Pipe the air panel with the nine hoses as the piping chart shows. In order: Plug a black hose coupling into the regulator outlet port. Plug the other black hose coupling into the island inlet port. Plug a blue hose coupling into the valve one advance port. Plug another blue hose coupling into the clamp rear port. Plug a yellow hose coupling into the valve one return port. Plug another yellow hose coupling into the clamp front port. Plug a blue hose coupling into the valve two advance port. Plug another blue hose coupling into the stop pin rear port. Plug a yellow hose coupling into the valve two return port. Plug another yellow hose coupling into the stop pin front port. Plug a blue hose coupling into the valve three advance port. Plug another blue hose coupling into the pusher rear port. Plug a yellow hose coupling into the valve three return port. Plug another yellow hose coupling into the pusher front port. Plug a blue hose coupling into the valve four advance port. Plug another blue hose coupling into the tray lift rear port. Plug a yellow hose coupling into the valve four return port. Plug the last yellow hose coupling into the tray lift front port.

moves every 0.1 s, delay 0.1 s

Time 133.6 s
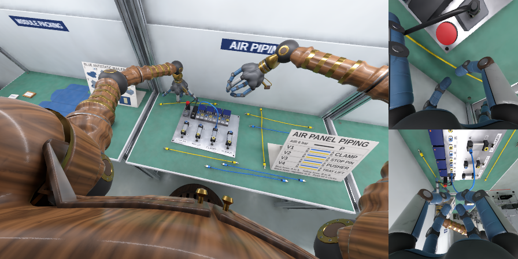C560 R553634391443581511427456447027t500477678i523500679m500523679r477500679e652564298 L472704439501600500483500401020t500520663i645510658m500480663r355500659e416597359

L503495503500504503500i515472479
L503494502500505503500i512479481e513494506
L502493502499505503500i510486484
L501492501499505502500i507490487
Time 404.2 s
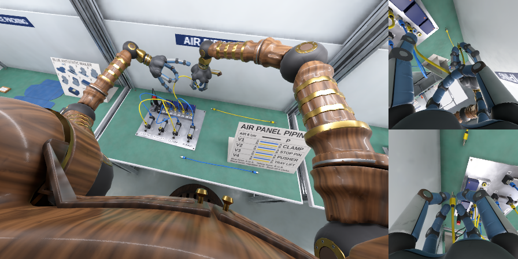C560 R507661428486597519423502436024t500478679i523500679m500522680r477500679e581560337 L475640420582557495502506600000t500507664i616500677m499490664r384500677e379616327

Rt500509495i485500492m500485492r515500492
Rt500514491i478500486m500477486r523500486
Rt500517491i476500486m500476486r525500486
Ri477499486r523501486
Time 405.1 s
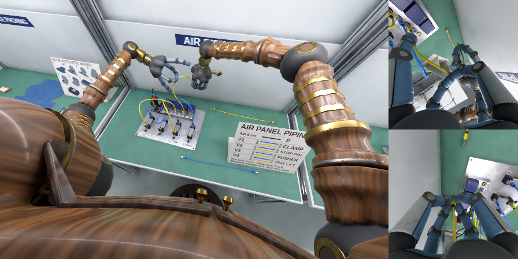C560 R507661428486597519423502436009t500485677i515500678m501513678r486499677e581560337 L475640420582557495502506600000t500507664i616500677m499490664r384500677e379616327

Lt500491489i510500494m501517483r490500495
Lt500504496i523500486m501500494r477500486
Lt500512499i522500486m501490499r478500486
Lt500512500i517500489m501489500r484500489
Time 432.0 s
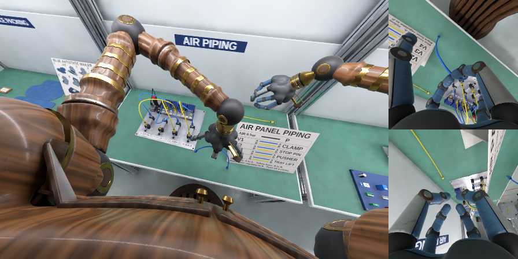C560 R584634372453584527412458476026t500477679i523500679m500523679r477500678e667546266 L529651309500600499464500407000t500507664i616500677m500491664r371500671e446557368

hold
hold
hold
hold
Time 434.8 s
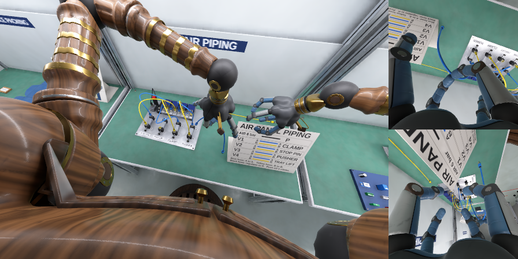C560 R576633338453584527412459476070t500455679i545500679m500545679r456500679e670533245 L525625340509598520429520433000t500507664i616500677m500491664r371500671e423533361

R496499492 L493465540509516498500
L494466540509516498500e469487486
L497466538510515498500
L501466536510515498500
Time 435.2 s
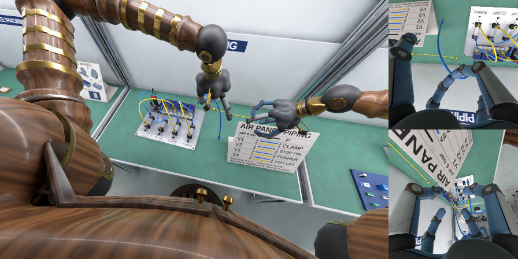C560 R575633336453584527412459476070t500455679i545500679m500545679r456500679e671533244 L523609358518594529416530455000t500507664i616500677m500491664r371500671e409527355

L505466535509516498500
L509466534509516498500e488497494
R494500502 L513467533510516498500e494498497
R488499505 L517467531510516498500e499500500
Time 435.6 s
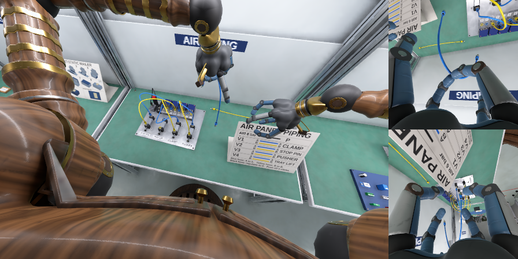C560 R574633337453584527412459476070t500455679i545500679m500545679r456500679e670533245 L527594374528589536408536482000t500507664i616500677m500490664r371500671e403526352

R481499510 L521468529509516497500e504501502
R475499514 L524469528509516497500e508503504
R471499516 L526471525509514497500e512504506
R472499514 L526474521508513498500e514504507
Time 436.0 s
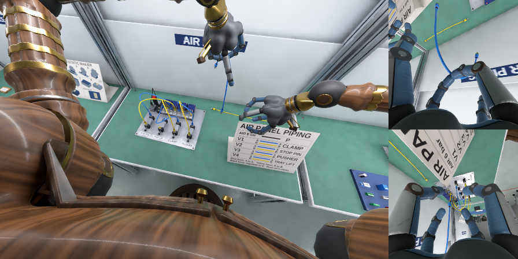C560 R566633342453584526412459476070t500455679i545500679m500545679r456500679e668531254 L537582386539584538408539507000t500507664i616500677m499490664r371500671e405526353

R478499510 L524477516507512498500e514504507
R486499506 L520479513506510498500e512504506
R493499502 L517482511505508498500e510506506
L514486509504506498500e509505505
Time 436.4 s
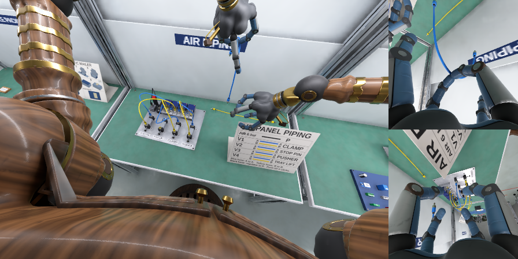C560 R558633346453584526412459476070t500455679i545500679m500545679r456500679e663530266 L549572394547580538412539528000t500507664i616500677m499490664r371500671e412527355

R499499499 L510490507503504498500
L506493504503503499500
L502496502
hold
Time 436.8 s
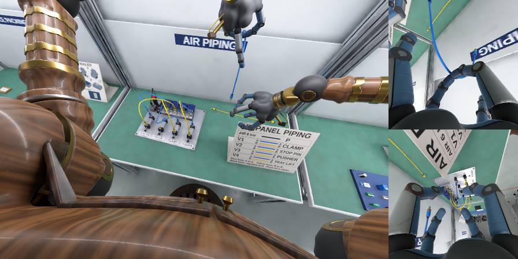C560 R558633346453584527412459476070t500455679i545500679m500545679r456500679e663530266 L552569397550578538414539533000t500507664i616500677m499490664r371500671e414527356

L499499499500500499500
hold
hold
B500501501
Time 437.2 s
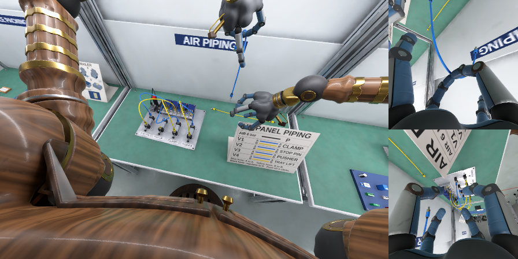C560 R558633346453584527412459476070t500455679i545500679m500545679r456500679e663530266 L552569397551577538414539533000t500507664i616500677m499490664r371500671e414528357

B500505511
B501513529
L494499500 B501521545
B501527555
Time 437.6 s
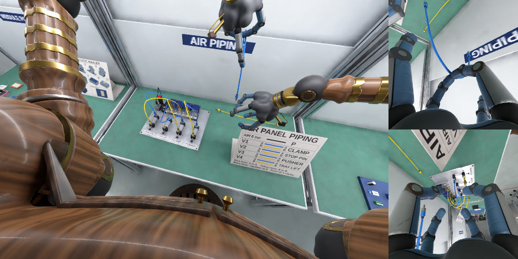C560 R557633346452584527413458476070t500455679i545500679m500545679r456500679e660530267 L551569398550578539414539533000t500507664i616500677m499490664r371500671e411528357

B501529559
L497498498 B501527555
B501521544
B501513528
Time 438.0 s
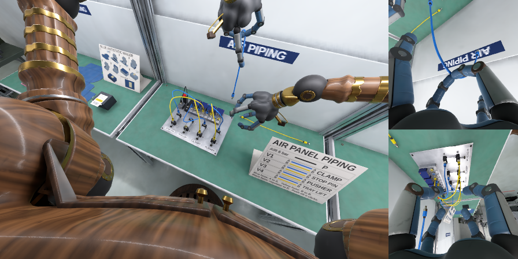C561 R559633345454585526412459476070t500455679i545500679m500545679r456500679e666529265 L553569397551577538415540533000t500507664i616500677m499491664r371500671e416528355

hold
hold
hold
hold
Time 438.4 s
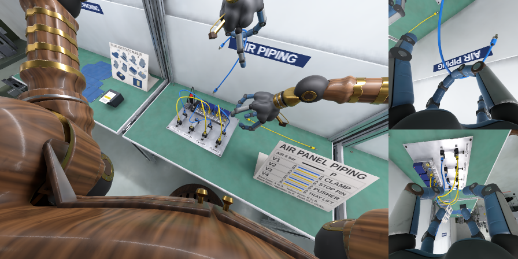C560 R558633346453584527412459476070t500455679i545500679m500545679r456500679e663530266 L553569397551577538414539534000t500507664i616500677m499491664r371500671e413528357

hold
hold
hold
hold
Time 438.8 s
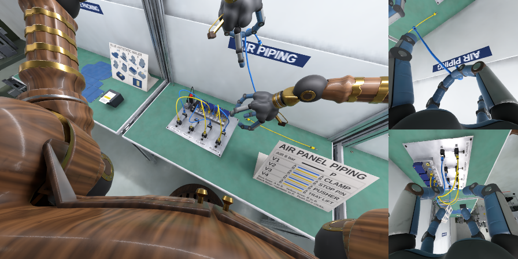C560 R558633346453584527412459476070t500455679i545500679m500545679r456500679e664530266 L552569397551577538414540533000t500507664i616500677m499491664r371500671e414528356

hold
hold
hold
hold
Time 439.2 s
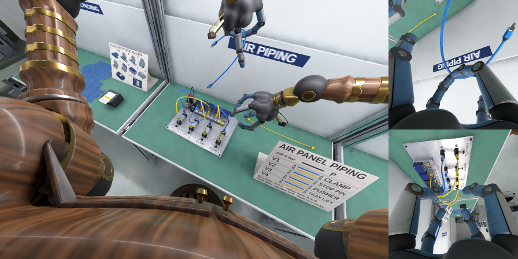C560 R558633346453584527412459476070t500455679i545500679m500545679r456500679e663530266 L552569397551577538414539533000t500507664i616500677m499491664r371500671e414528357

hold
R504499505 L498500501
R510499511 L499502504
R517499517 L500504507
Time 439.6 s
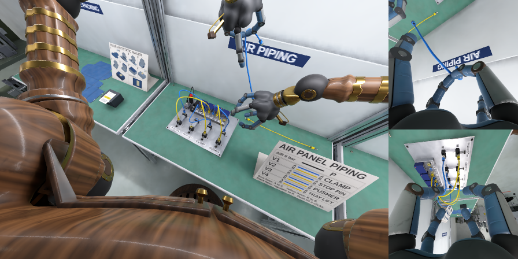C560 R560633349453584527412459476070t500455679i545500679m500545679r456500679e664532266 L552569398551577538414540533000t500507664i616500677m499491664r371500671e414528357

R523500524e505516500 L501506509
R525500534e503520507 L501506509
R523499542e501522514 L500506510
R513499543e496520523 L499505510
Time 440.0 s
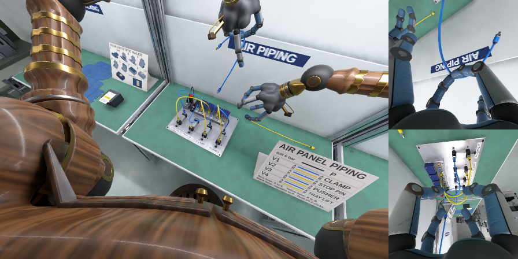C560 R571633364453584526412458476070t500455679i545500679m500545679r456500679e665540267 L553572403550577538414539533000t500507664i616500677m499491664r371500671e415531358

R500499541e490514531 L499505509501499500500
R490499536e487510533 L499505509
R485498529e486507531 L499505509
R485498518e488503524 L499504507
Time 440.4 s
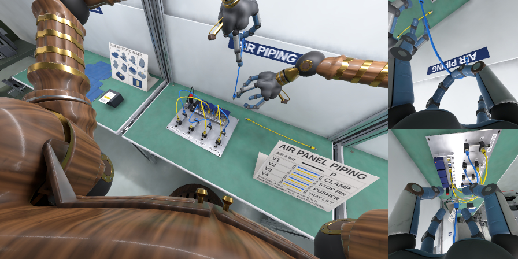C560 R569633379453584526413458476070t500455679i545500679m500545679r456500679e661544279 L553575407550577539414539533000t500507664i616500677m499491664r371500671e416533359

R487499508e492501515 L499502504
R493499502e495501509 L499500501
R497498499501500500500
hold
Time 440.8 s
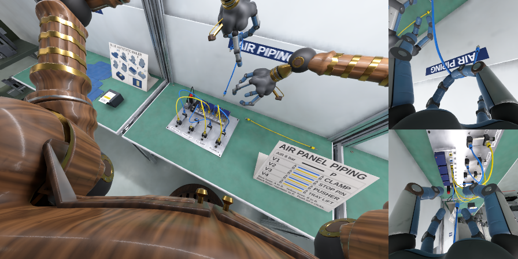C560 R566633382453584526412459476070t500455679i545500679m500545679r456500679e659544283 L553576409550577539414539533000t500507664i616500677m499491664r371500671e417533359

hold
hold
hold
hold
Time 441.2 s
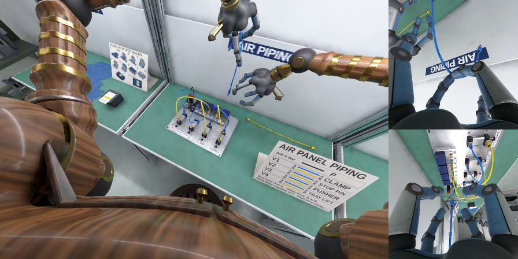C560 R565633382453584527412459475070t500455679i545500679m500545679r456500679e659544283 L553576409550577539414539533000t500507664i616500677m499491664r371500671e417533359

R498500500 L498499499
hold
R499499499
hold
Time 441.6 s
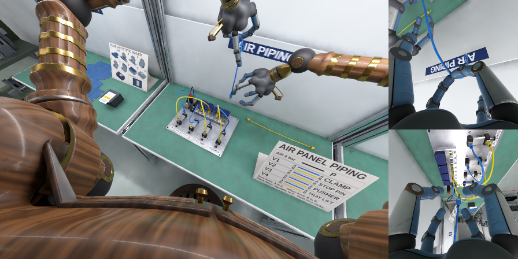C560 R565633382453584527412459475070t500455679i545500679m500545679r456500679e659544283 L553576409550577539414539533000t500507664i616500677m499491664r371500671e416533359

hold
hold
hold
hold
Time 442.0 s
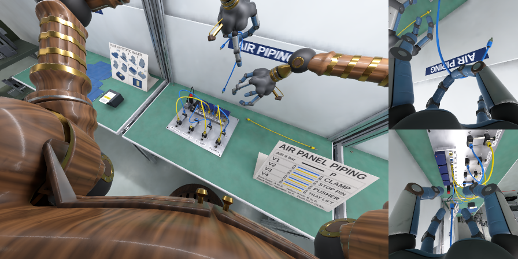C560 R565633382453584527412459475070t500455679i545500679m500545679r456500679e659544283 L553576409550577539414539533000t500507664i616500677m499491664r371500671e416534359

hold
hold
hold
hold
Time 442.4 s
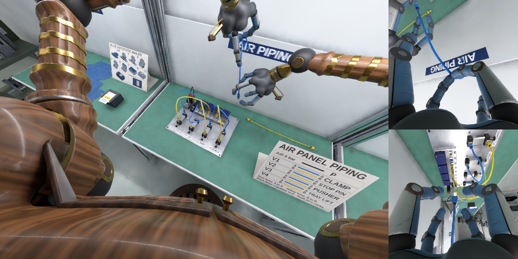C560 R565633382453584527412459475070t500455679i545500679m500545679r456500679e659544283 L553576409550577539414539533000t500507664i616500677m499491664r371500671e416533359

hold
hold
hold
hold
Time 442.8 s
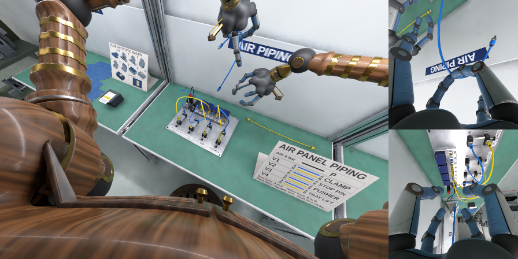C560 R565633382453584527412459475070t500455679i545500679m500545679r456500679e659544283 L553576409550577539414539533000t500507664i616500677m499491664r371500671e416533359

hold
hold
hold
hold
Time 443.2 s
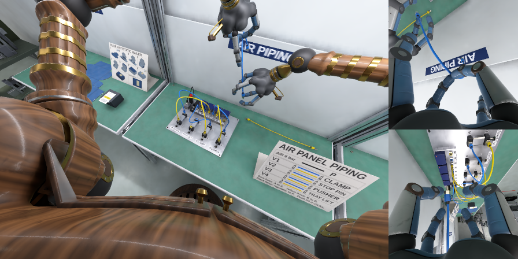C560 R565633382453584527412459475070t500455679i545500679m500545679r456500679e659544283 L553576409550577539414539533000t500507664i616500677m499491664r371500671e416533359

hold
hold
hold
hold
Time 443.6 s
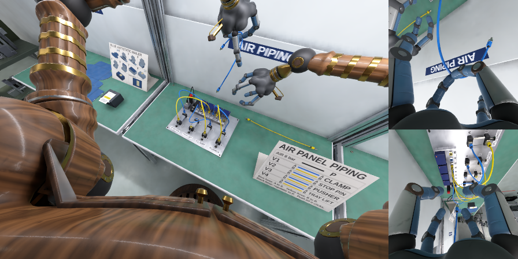C560 R565633382453584527412459475070t500455679i545500679m500545679r456500679e659544283 L553576409550577539414539533000t500507664i616500677m499491664r371500671e416533359

hold
hold
hold
hold
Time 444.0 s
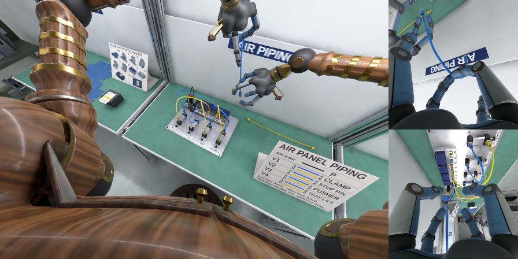C560 R565633382453584527412459475070t500455679i545500679m500545679r456500679e659544283 L553576409550577539414539533000t500507664i616500677m499491664r371500671e416533359

hold
hold
hold
hold
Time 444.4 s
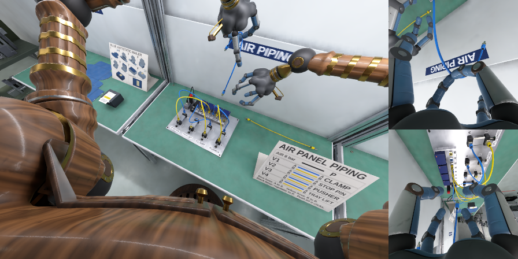C560 R565633382453584527412459475070t500455679i545500679m500545679r456500679e659544283 L553576409550577539414539533000t500507664i616500677m499491664r371500671e416533359

hold
hold
hold
hold
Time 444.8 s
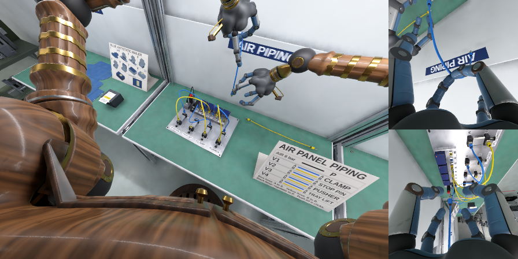C560 R565633382453584527412459475070t500455679i545500679m500545679r456500679e659544283 L553576409550577539414539533000t500507664i616500677m499491664r371500671e416533359

hold
hold
hold
hold
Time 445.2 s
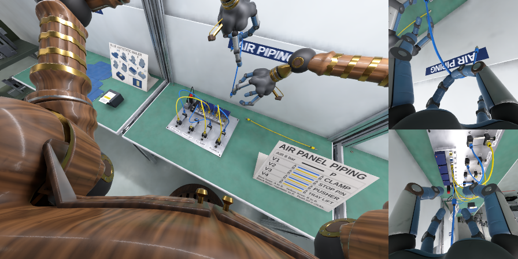C560 R565633382453584527412459475070t500455679i545500679m500545679r456500679e659544283 L553576409550577539414539533000t500507664i616500677m499491664r371500671e416533359

hold
hold
hold
hold
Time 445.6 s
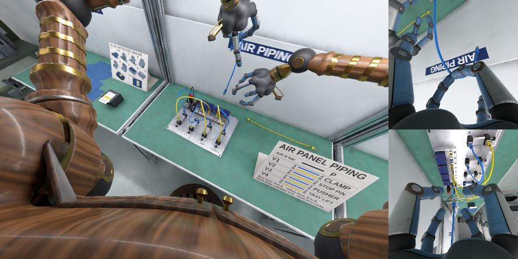C560 R565633382453584527412459475070t500455679i545500679m500545679r456500679e659544283 L553576409550577539414539533000t500507664i616500677m499491664r371500671e416533359

hold
hold
hold
hold
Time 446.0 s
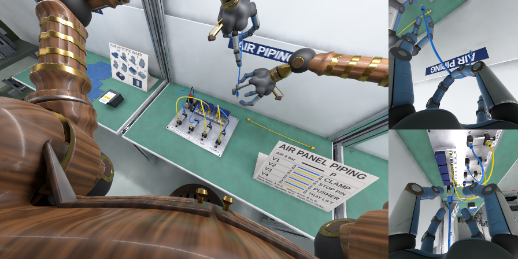C560 R565633382453584527412459475070t500455679i545500679m500545679r456500679e659544283 L553576409550577539414539533000t500507664i616500677m499491664r371500671e416533359

hold
hold
hold
hold
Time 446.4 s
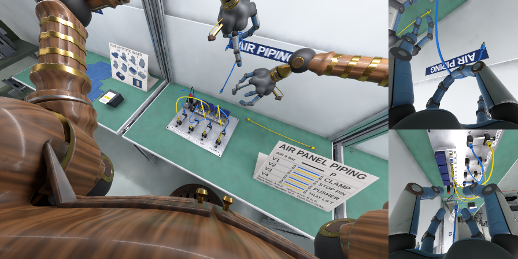C560 R565633382453584527412459475070t500455679i545500679m500545679r456500679e659544283 L553576409550577539414539533000t500507664i616500677m499491664r371500671e416533359

hold
hold
hold
hold
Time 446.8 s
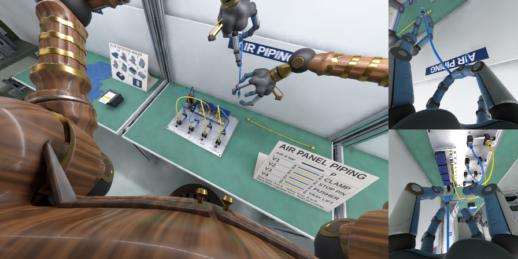C560 R565633382453584527412459475070t500455679i545500679m500545679r456500679e659544283 L553576409550577539414539533000t500507664i616500677m499491664r371500671e416533359

hold
hold
hold
hold
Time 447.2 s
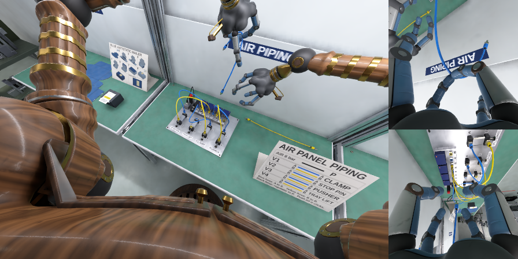C560 R565633382453584527412459475070t500455679i545500679m500545679r456500679e659544283 L553576409550577539414539533000t500507664i616500677m499491664r371500671e416533359

hold
hold
hold
hold
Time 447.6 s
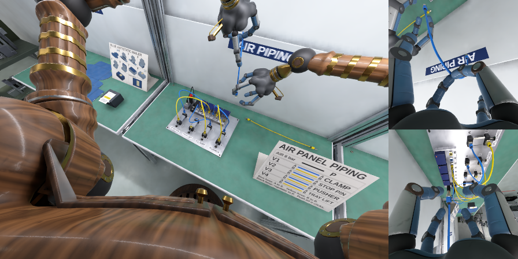C560 R565633382453584527412459475070t500455679i545500679m500545679r456500679e659544283 L553576409550577539414539533000t500507664i616500677m499491664r371500671e416533359

hold
hold
hold
hold
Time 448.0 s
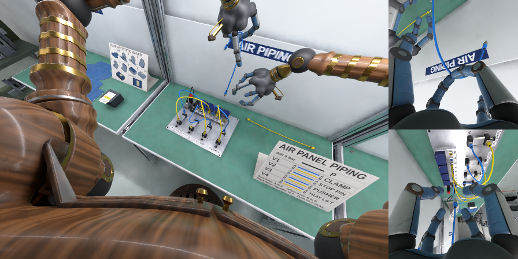C560 R565633382453584527412459475070t500455679i545500679m500545679r456500679e659544283 L553576409550577539414539533000t500507664i616500677m499491664r371500671e416533359

hold
hold
hold
hold
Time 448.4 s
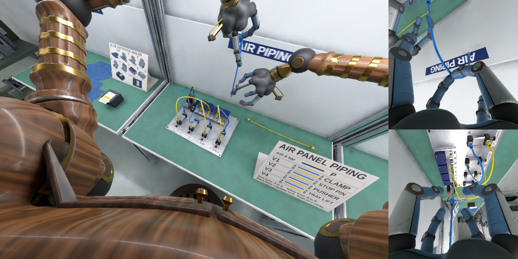C560 R565633382453584527412459475070t500455679i545500679m500545679r456500679e659544283 L553576409550577539414539533000t500507664i616500677m499490664r371500671e416533359

hold
hold
hold
hold
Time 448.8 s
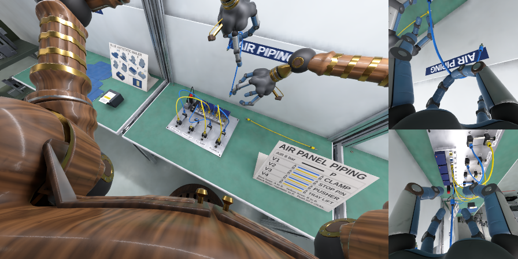C560 R565633382453584527412459475070t500455679i545500679m500545679r456500679e659544283 L553576409550577539414539533000t500507664i616500677m499490664r371500671e416533359

hold
hold
hold
hold
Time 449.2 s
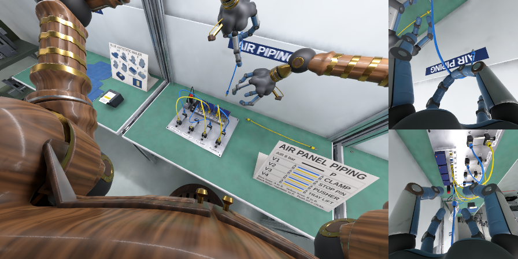C560 R565633382453584527412459475070t500455679i545500679m500545679r456500679e659544283 L553576409550577539414539533000t500507664i616500677m499490664r371500671e416533359

hold
hold
hold
hold
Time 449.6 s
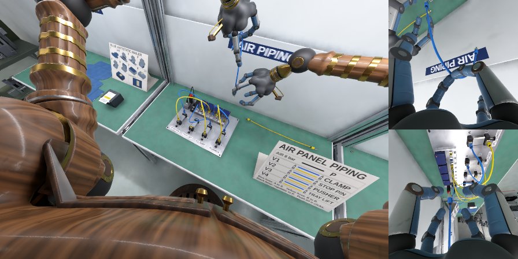C560 R565633382453584527412459475070t500455679i545500679m500545679r456500679e659544283 L553576409550577539414539533000t500507664i616500677m499490664r371500671e416533359

hold
R489503508500500497500
R480506517499500495500
R482506520499500495500e477498533
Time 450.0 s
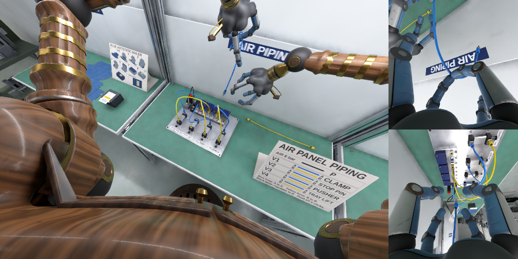C560 R562634385455585526411461475070t500455679i545500679m500545679r456500679e657544286 L553576409550577539414539533000t500507664i616500677m499490664r371500671e416534359

R490504519499500496500e482498524
R500501516e489505516
R506499512e496509508
R506499506
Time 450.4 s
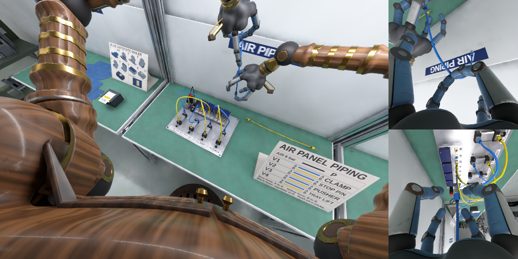C560 R561636393459588525410464476070t500455679i545500679m500545679r456500679e650543295 L553576409550577539414539533000t500507664i616500677m499490664r371500671e417533359

hold
R497499495
R493499490
R491499487
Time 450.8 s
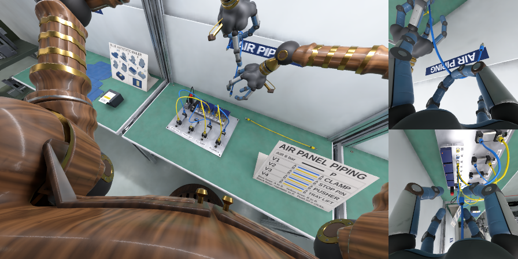C560 R560636392459587525410464476070t500455679i545500679m500545679r456500679e650543295 L553576409550577539414539533000t500507664i616500677m499490664r371500671e416533359

R491499488
R494499492e498498502
hold
hold
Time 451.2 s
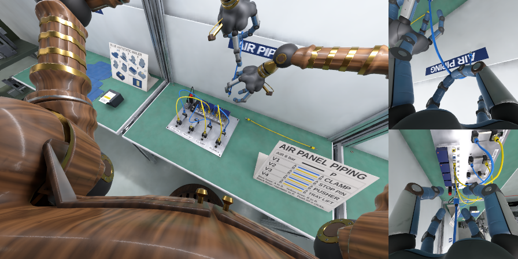C560 R558636389459587526410464476070t500455679i545500679m500545679r456500679e650541295 L553576409550577539414539533000t500507664i616500677m499490664r371500671e417533359

hold
hold
hold
hold
